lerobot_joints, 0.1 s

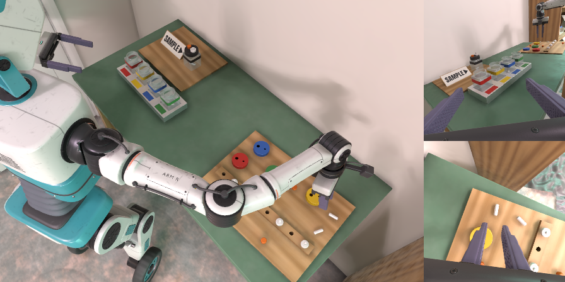R joints 78 94 -78 61 -101 85 -114, 282 -788 79, -4 -22 -97, -99 14 1, 29. L joints 39 81 -63 106 -10 44 -107, 444 202 118, 33 -92 -21, -94 -33 0, 128. Torso joints 353. Base. Camera -199 -640 996, 48 23 -84, 43 -90 0
{"right_j1.pos": 77.5, "right_j2.pos": 93.7, "right_j3.pos": -78.1, "right_j4.pos": 60.9, "right_j5.pos": -101.1, "right_j6.pos": 84.8, "right_j7.pos": -114.0, "right_grip.pos": 23, "left_j1.pos": 39.3, "left_j2.pos": 80.9, "left_j3.pos": -63.2, "left_j4.pos": 106.0, "left_j5.pos": -10.3, "left_j6.pos": 43.5, "left_j7.pos": -106.8, "left_grip.pos": 100, "t1.pos": 352.9, "forward.pos": 0.0, "left.pos": 0.0, "turn_left.pos": 0.0}

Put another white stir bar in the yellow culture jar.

{"right_j1.pos": 76.2, "right_j2.pos": 90.0, "right_j3.pos": -78.0, "right_j4.pos": 50.0, "right_j5.pos": -101.4, "right_j6.pos": 81.1, "right_j7.pos": -119.7, "right_grip.pos": 23, "left_j1.pos": 39.3, "left_j2.pos": 80.9, "left_j3.pos": -63.2, "left_j4.pos": 106.0, "left_j5.pos": -10.3, "left_j6.pos": 43.5, "left_j7.pos": -106.8, "left_grip.pos": 100, "t1.pos": 352.9, "forward.pos": 0.0, "left.pos": 0.0, "turn_left.pos": 0.0}
